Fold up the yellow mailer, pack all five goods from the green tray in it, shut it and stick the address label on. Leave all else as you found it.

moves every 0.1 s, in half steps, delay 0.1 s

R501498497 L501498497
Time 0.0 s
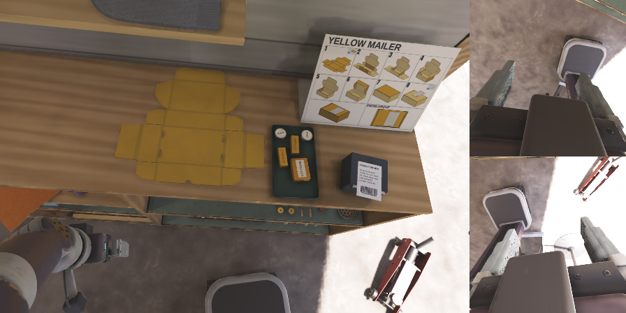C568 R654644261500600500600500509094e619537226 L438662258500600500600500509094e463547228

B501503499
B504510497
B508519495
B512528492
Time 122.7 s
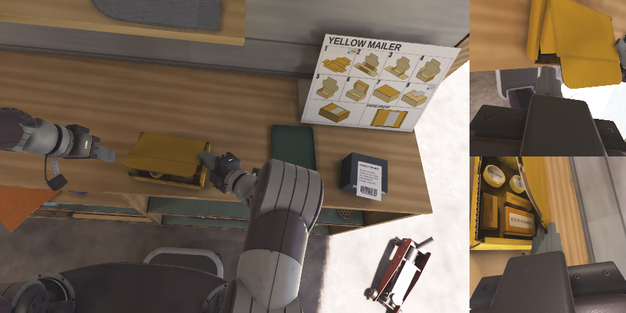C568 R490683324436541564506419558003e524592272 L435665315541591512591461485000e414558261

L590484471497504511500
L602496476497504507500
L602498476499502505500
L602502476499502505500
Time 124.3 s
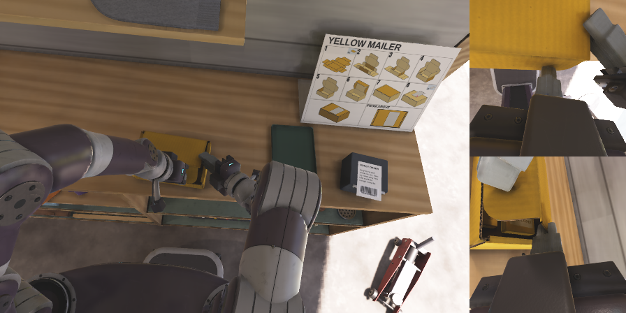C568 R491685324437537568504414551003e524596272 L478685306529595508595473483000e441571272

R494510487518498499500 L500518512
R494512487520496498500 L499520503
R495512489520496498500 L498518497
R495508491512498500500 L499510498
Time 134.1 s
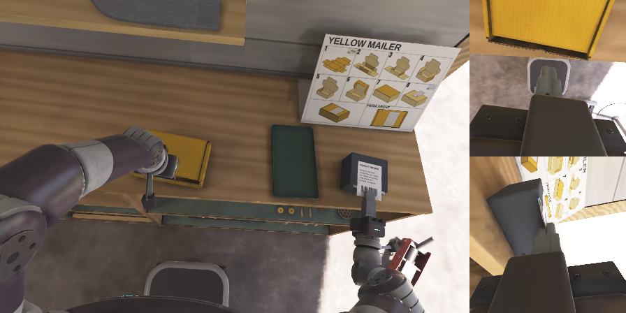C568 R617692298524499597500400499000e577629231 L466675307502599510598500480000e443567257

hold
R495480484 L499496514
R491462473 L498496532
R486446466497500499500 L497496537
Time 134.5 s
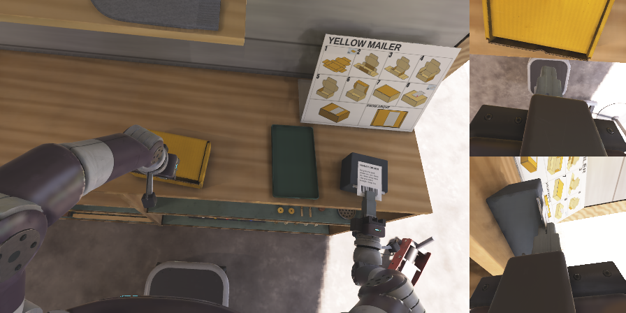C568 R617690297524499597500400499000e576628230 L467675308502599510598500480000e443568258

R483436468496500500500 L498496536
R460440480494498501500 L499496538
R431454495494498501500 L497498537
R411470507494496501500 L497498537
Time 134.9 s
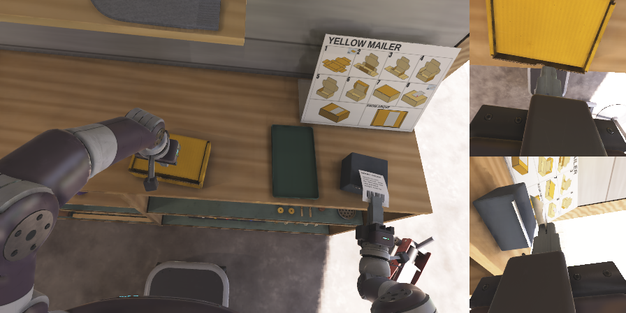C568 R612679290525503597501400503000e573613226 L467674316502599510598500480000e444571263

R395484517496496500500 L499498538
R389492518496496500500 L501496537
R389496518496496500500 L500496535
R388496519496496500500 L500496535
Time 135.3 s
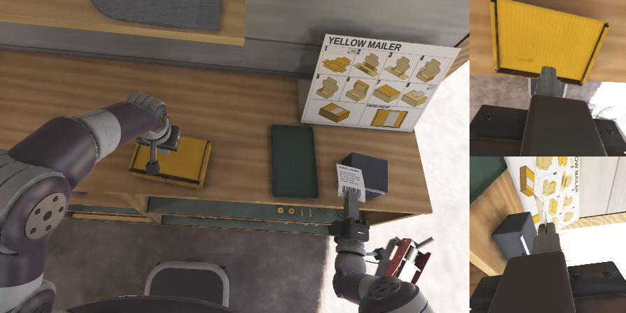C568 R591675294524508597502400508000e562603230 L467674325502600510598500480000e444576268

R389494521496496500500 L501496532
R389496521497496502500 L500496519
R389496521498496501500 L499498505
R389496521497496499500
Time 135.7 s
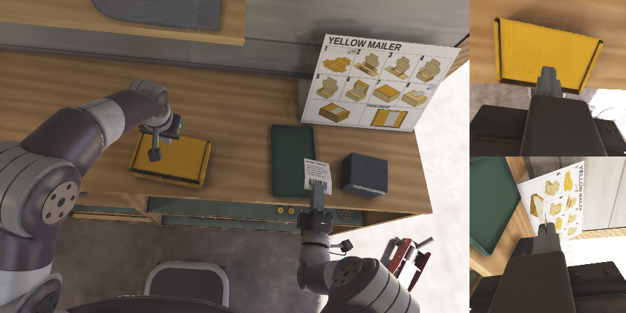C568 R567675299522512597503401512000e550599238 L468673332502600510598500480000e444579271

R389498521
R389498518
R391498517
R392498519
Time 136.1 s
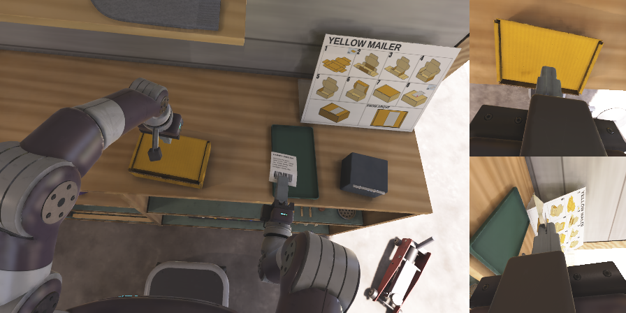C568 R543674304521514597503401513000e531598247 L468673332502599510598500480000e444579271

R393500520
R391500521
R391498521
R394500518500498500500
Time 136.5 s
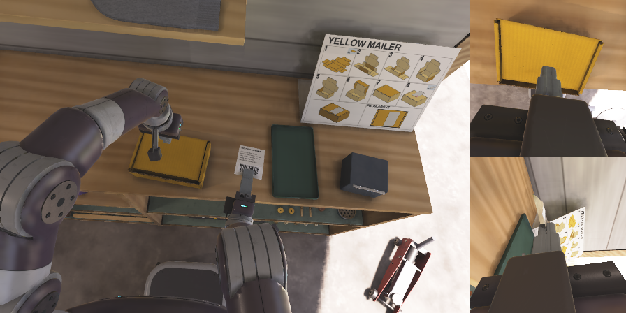C568 R520675310521513597502401513000e508598251 L468673332502599510598500480000e444579271

R394504518
R394506518
R392506519
R391510517
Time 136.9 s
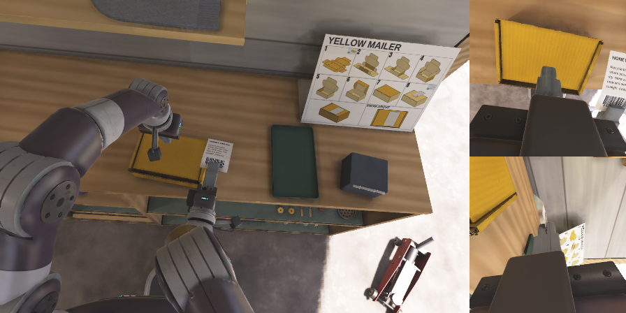C568 R497676315521513597502401513000e490600249 L468673332502599510598500480000e444579271

R391514512
R392514511
R402512512
R439506507
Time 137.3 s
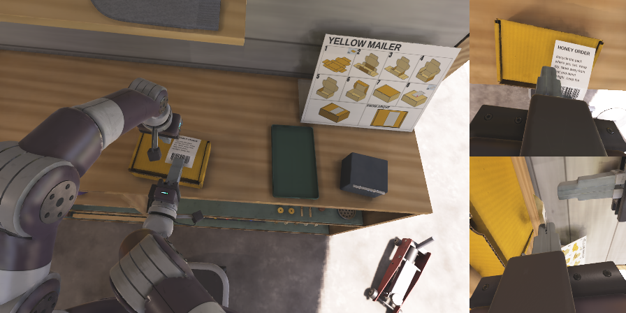C568 R473679319521513597502401513000e475606247 L467673332502599510598500480000e444579271

hold
hold
hold
hold
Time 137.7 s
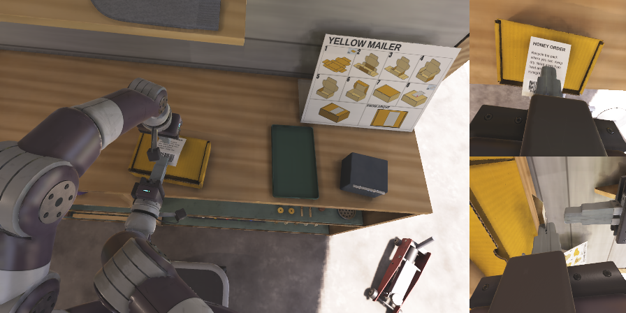C568 R465680320520513597502401513000e471608246 L467673332502599510598500480000e444579271

hold
R502500499
R504500500
hold
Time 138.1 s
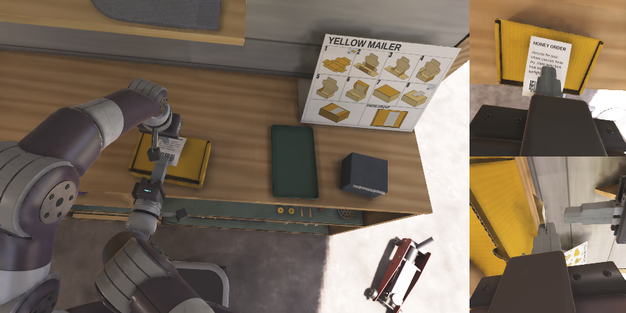C568 R465680320520513597502401513000e471608246 L467673332502599510598500480000e444579271

hold
hold
R501514502497500502500 L504534519496500500500
R502532503494500501500 L506572536494500501500
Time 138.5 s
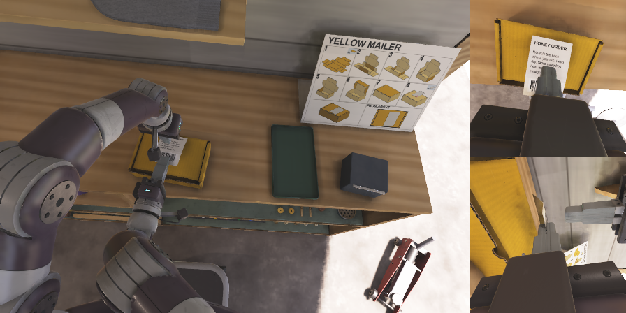C568 R465680320520513597502401513000e472608246 L467673332502599510598500480000e444579271

R504534502491500501500 L505588532
R502528496489500502500 L503584517500500500500
R500524488489500502500 L499556503
R499522487492500502500 L501526497
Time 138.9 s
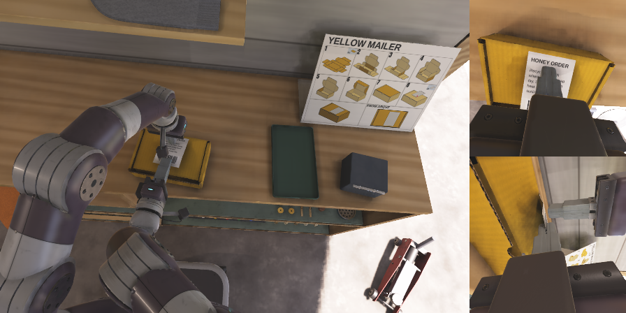C568 R466687321520520596504402519000e471611248 L469691338501600506598500480000e447594281

R499512491 L501512497
R500502496498500501500 L502510499500500500500
L500512500
hold
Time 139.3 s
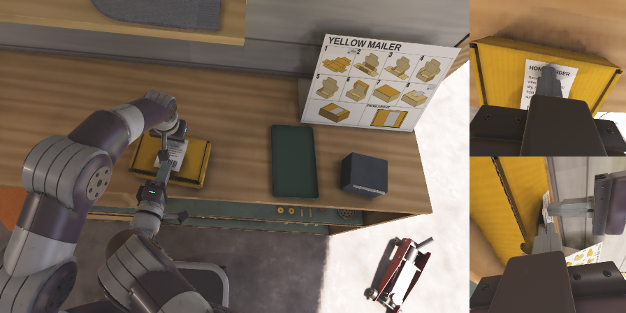C568 R465690319520523595505403523000e471612248 L469694338501600507598500480000e448596282

hold
hold
hold
hold
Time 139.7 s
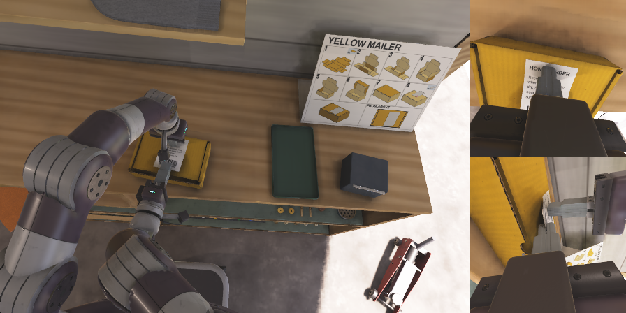C568 R465690319520524595505403523000e471612248 L469694338501600506598500480000e448596282

hold
R500498500
hold
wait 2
R502498499500500500514 L502510499
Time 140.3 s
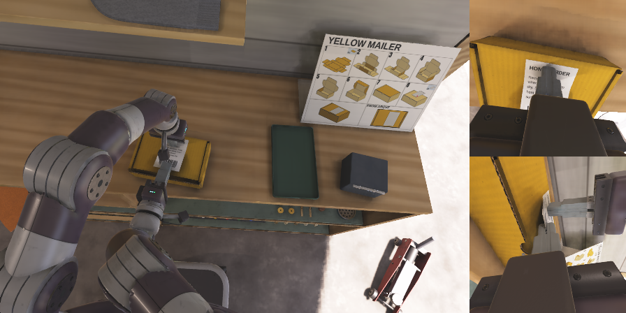C568 R465690319520524595505403523000e471612248 L469694338501600507598500480000e448597282

R502500499500500500508
hold
hold
R504496491
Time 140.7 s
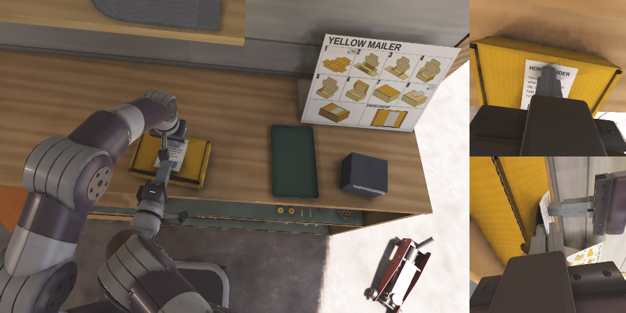C568 R465690319520524595505403523007e471612248 L469694338501600507598500480000e448597282

R513490471
R530482456497500499500
R562476463491500501500
R588474472485500502500 L502504496
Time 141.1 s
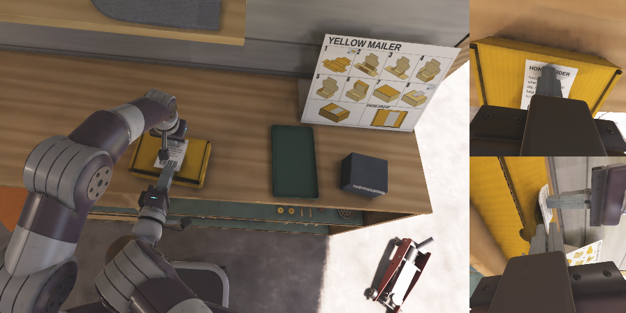C568 R470688313519526595505403525007e474605245 L469694339501600507598500480000e448597282

R601472481483502503500 L502488492
R603470485483502503504 L497482476
R604468482483502503500 L491492450
R605468481485502502505 L490506441
